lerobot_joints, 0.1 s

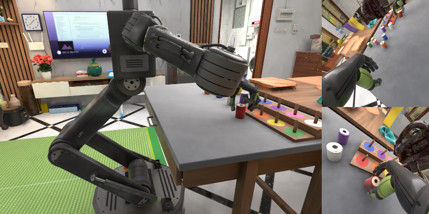R joints 54 61 -69 130 34 -82 76, 427 -230 784, 0 0 -100, 99 -16 0, 53, tips 15 12 124, 24 81 125, 6 80 125, -10 40 66, -22 39 59. L joints 90 112 -90 131 109 -51 -29, 305 357 885, 7 -6 -100, -76 65 -9, 30, tips 15 -25 124, 21 -69 126, 4 -69 125, -12 -69 122, -28 -72 109. Torso joints 309. Base. Camera -14 -855 1041, 16 93 -33, 98 -18 -2
{"right_j1.pos": 54.0, "right_j2.pos": 60.9, "right_j3.pos": -69.2, "right_j4.pos": 129.7, "right_j5.pos": 34.1, "right_j6.pos": -82.4, "right_j7.pos": 76.3, "right_grip.pos": 56, "right_thumb_x.pos": 15.3, "right_thumb_y.pos": 12.3, "right_thumb_z.pos": 124.5, "right_index_x.pos": 23.9, "right_index_y.pos": 80.8, "right_index_z.pos": 125.3, "right_middle_x.pos": 6.3, "right_middle_y.pos": 80.4, "right_middle_z.pos": 125.4, "right_ring_x.pos": -10.2, "right_ring_y.pos": 39.9, "right_ring_z.pos": 65.6, "right_little_x.pos": -21.5, "right_little_y.pos": 38.9, "right_little_z.pos": 59.1, "left_j1.pos": 89.8, "left_j2.pos": 112.2, "left_j3.pos": -90.0, "left_j4.pos": 130.8, "left_j5.pos": 108.6, "left_j6.pos": -51.4, "left_j7.pos": -28.6, "left_grip.pos": 31, "left_thumb_x.pos": 14.8, "left_thumb_y.pos": -24.7, "left_thumb_z.pos": 124.4, "left_index_x.pos": 21.1, "left_index_y.pos": -69.2, "left_index_z.pos": 125.6, "left_middle_x.pos": 3.9, "left_middle_y.pos": -69.3, "left_middle_z.pos": 125.5, "left_ring_x.pos": -12.5, "left_ring_y.pos": -69.4, "left_ring_z.pos": 121.8, "left_little_x.pos": -27.7, "left_little_y.pos": -71.9, "left_little_z.pos": 109.4, "t1.pos": 309.2, "forward.pos": 0.0, "left.pos": 0.0, "turn_left.pos": 0.0}

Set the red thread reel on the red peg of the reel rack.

{"right_j1.pos": 54.0, "right_j2.pos": 60.9, "right_j3.pos": -69.2, "right_j4.pos": 129.7, "right_j5.pos": 34.2, "right_j6.pos": -82.4, "right_j7.pos": 76.3, "right_grip.pos": 53, "right_thumb_x.pos": 15.3, "right_thumb_y.pos": 15.3, "right_thumb_z.pos": 124.5, "right_index_x.pos": 23.9, "right_index_y.pos": 77.8, "right_index_z.pos": 125.3, "right_middle_x.pos": 6.3, "right_middle_y.pos": 77.4, "right_middle_z.pos": 125.4, "right_ring_x.pos": -10.1, "right_ring_y.pos": 40.0, "right_ring_z.pos": 66.5, "right_little_x.pos": -21.5, "right_little_y.pos": 38.9, "right_little_z.pos": 60.2, "left_j1.pos": 89.8, "left_j2.pos": 112.2, "left_j3.pos": -90.0, "left_j4.pos": 130.8, "left_j5.pos": 108.6, "left_j6.pos": -51.4, "left_j7.pos": -28.6, "left_grip.pos": 31, "left_thumb_x.pos": 15.0, "left_thumb_y.pos": -25.1, "left_thumb_z.pos": 124.2, "left_index_x.pos": 21.1, "left_index_y.pos": -69.5, "left_index_z.pos": 125.6, "left_middle_x.pos": 3.9, "left_middle_y.pos": -68.6, "left_middle_z.pos": 125.3, "left_ring_x.pos": -12.8, "left_ring_y.pos": -68.9, "left_ring_z.pos": 121.7, "left_little_x.pos": -27.7, "left_little_y.pos": -72.1, "left_little_z.pos": 109.4, "t1.pos": 309.2, "forward.pos": 0.1, "left.pos": 0.0, "turn_left.pos": 0.0}
